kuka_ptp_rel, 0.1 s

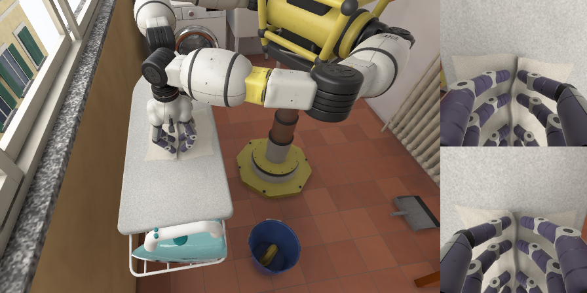R joints 101 23 -97 91 100 -87 -85, 711 -103 904, 0 0 -100, -89 46 0, 17, tips 29 -17 235, 29 26 235, -29 18 235, -29 -16 235. L joints 100 12 -97 72 -79 88 31, 789 40 904, -1 0 -100, 88 -47 -1, 14, tips 29 19 234, 29 -20 235, -29 -20 234, -29 19 235. Torso joints 554. Camera 1046 645 1632, -40 -51 -76, -79 62 0

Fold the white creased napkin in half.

R: GRIP(14.4)
R: SET_thumb({thumb_x 0.0, thumb_y -3.6, thumb_z 0.1})
R: SET_middle({middle_x 0.0, middle_y -1.9, middle_z 0.1})
R: SET_ring({ring_x 0.0, ring_y 2.0, ring_z 0.1})
L: GRIP(4.4)
L: SET_thumb({thumb_x 0.0, thumb_y -1.6, thumb_z 0.0})
L: SET_index({index_x 0.0, index_y 1.1, index_z 0.0})
L: SET_middle({middle_x 0.0, middle_y 1.1, middle_z 0.0})
L: SET_ring({ring_x 0.0, ring_y -1.4, ring_z 0.0})
